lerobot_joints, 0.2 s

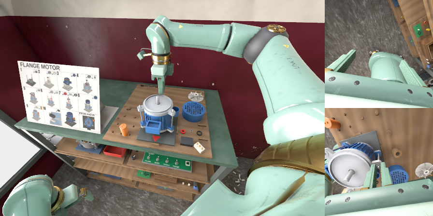R joints 120 50 -103 96 -114 112 145, 516 -284 1038, -1 -1 -100, 68 -73 0, 12. L joints 14 -2 -8 112 69 -160 78, 402 191 748, 0 0 -100, 0 -100 0, 110. Torso joints 282. Base. Head -34 43. Camera 158 -46 1324, 61 -41 -68, -56 -83 0
{"right_j1.pos": 120.2, "right_j2.pos": 50.1, "right_j3.pos": -103.3, "right_j4.pos": 95.7, "right_j5.pos": -113.5, "right_j6.pos": 112.3, "right_j7.pos": 144.7, "right_grip.pos": 11, "left_j1.pos": 14.2, "left_j2.pos": -2.0, "left_j3.pos": -8.0, "left_j4.pos": 112.1, "left_j5.pos": 68.8, "left_j6.pos": -159.6, "left_j7.pos": 77.7, "left_grip.pos": 100, "t1.pos": 282.4, "forward.pos": 0.0, "left.pos": 0.0, "turn_left.pos": 0.0, "pan.pos": -34.0, "tilt.pos": 42.5}

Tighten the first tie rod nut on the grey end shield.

{"right_j1.pos": 123.7, "right_j2.pos": 49.9, "right_j3.pos": -107.2, "right_j4.pos": 95.9, "right_j5.pos": -110.1, "right_j6.pos": 109.5, "right_j7.pos": 119.5, "right_grip.pos": 11, "left_j1.pos": 14.3, "left_j2.pos": -2.5, "left_j3.pos": -7.6, "left_j4.pos": 112.4, "left_j5.pos": 69.1, "left_j6.pos": -160.6, "left_j7.pos": 78.0, "left_grip.pos": 100, "t1.pos": 281.0, "forward.pos": -0.1, "left.pos": 0.1, "turn_left.pos": 0.0, "pan.pos": -34.0, "tilt.pos": 42.5}
